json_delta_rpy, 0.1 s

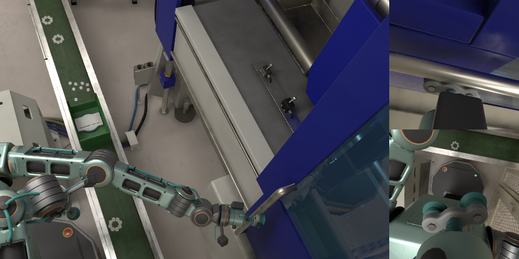R 278 -35 786, 10 14 -99, 42 -90 -8, 40. L 798 -228 600, 87 -50 0, 0 0 100, 40. Camera 355 -349 1723, 29 38 -88, 91 -39 13

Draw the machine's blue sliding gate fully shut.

{"right": {"position": {"x": -0.1, "y": -0.3, "z": 0.0}}, "left": {"position": {"x": 1.3, "y": 10.0, "z": 0.0}, "rotation": {"roll": 0.1, "pitch": 0.0, "yaw": 1.3}}}
